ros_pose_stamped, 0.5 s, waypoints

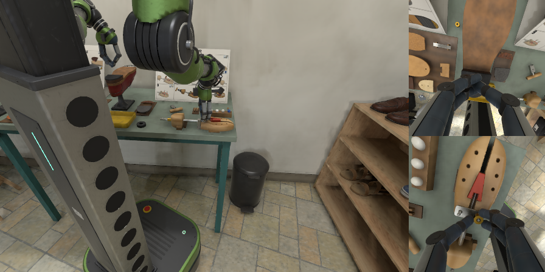R 361 -117 861, 0 0 -100, -64 -76 0, 10, tips 0 -14 146, 12 12 147, -12 14 147. L 310 366 1027, 0 0 -100, 54 -84 0, 0, tips 0 0 142, 12 0 145, -12 -2 145. Base. Camera -292 -503 1265, 72 42 -56, 52 -86 2
right_pose: {position: {x: 0.3608, y: -0.1171, z: 0.8605}, orientation: {x: 0.939, y: -0.343, z: 0.002, w: 0.000}}
right_gripper: {position: 0.0100}
right_thumb: {thumb_x: 0.0000, thumb_y: -0.0142, thumb_z: 0.1458}
right_index: {index_x: 0.0115, index_y: 0.0118, index_z: 0.1469}
right_middle: {middle_x: -0.0115, middle_y: 0.0142, middle_z: 0.1467}
left_pose: {position: {x: 0.3102, y: 0.3663, z: 1.0270}, orientation: {x: 0.960, y: 0.280, z: -0.001, w: 0.001}}
left_gripper: {position: 0.0000}
left_thumb: {thumb_x: 0.0000, thumb_y: 0.0003, thumb_z: 0.1423}
left_index: {index_x: 0.0115, index_y: -0.0005, index_z: 0.1449}
left_middle: {middle_x: -0.0115, middle_y: -0.0015, middle_z: 0.1446}
base: {forward: 0.0000, left: 0.0000, turn_left: 0.000}

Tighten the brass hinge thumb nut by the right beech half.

right_pose: {position: {x: 0.3604, y: -0.1167, z: 0.8600}, orientation: {x: 0.946, y: -0.323, z: 0.001, w: 0.001}}
right_gripper: {position: 0.0181}
right_thumb: {thumb_x: 0.0000, thumb_y: -0.0174, thumb_z: 0.1449}
right_index: {index_x: 0.0115, index_y: 0.0170, index_z: 0.1467}
right_middle: {middle_x: -0.0115, middle_y: 0.0182, middle_z: 0.1467}
left_pose: {position: {x: 0.3103, y: 0.3665, z: 1.0269}, orientation: {x: 0.960, y: 0.280, z: -0.001, w: 0.001}}
left_gripper: {position: 0.0006}
left_thumb: {thumb_x: 0.0000, thumb_y: -0.0192, thumb_z: 0.1296}
left_index: {index_x: 0.0115, index_y: 0.0168, index_z: 0.1352}
left_middle: {middle_x: -0.0115, middle_y: 0.0149, middle_z: 0.1356}
base: {forward: 0.0000, left: -0.0002, turn_left: 0.000}
